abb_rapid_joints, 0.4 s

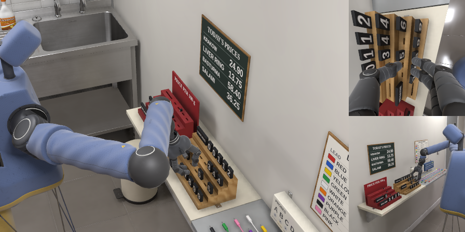R joints 129 64 -127 135 -70 -13 -19, 642 -372 127, 41 -3 -91, -91 7 -41, 22, tips 0 -23 177, 15 21 178, -15 21 178. Torso joints 645. Base. Camera -112 -1680 1449, 38 72 -58, 89 -46 1
MoveAbsJ [128.7,63.9,-126.8,135.1,-70.0,-12.9,-19.0], vmax, fine, tool0;
g_MoveTo 21.9;
Set_thumb [0.0,-23.3,176.7];
Set_index [15.2,21.3,178.2];
Set_middle [-15.2,21.0,177.8];
Set_torso [644.5];
Set_base [0.0,0.0,0.0];

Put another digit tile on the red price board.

MoveAbsJ [126.8,65.2,-127.9,134.6,-68.8,-15.6,-21.1], vmax, fine, tool0;
g_MoveTo 22.6;
Set_thumb [0.0,-23.7,176.6];
Set_index [15.2,21.0,177.8];
Set_middle [-15.2,21.3,177.3];
Set_torso [646.0];
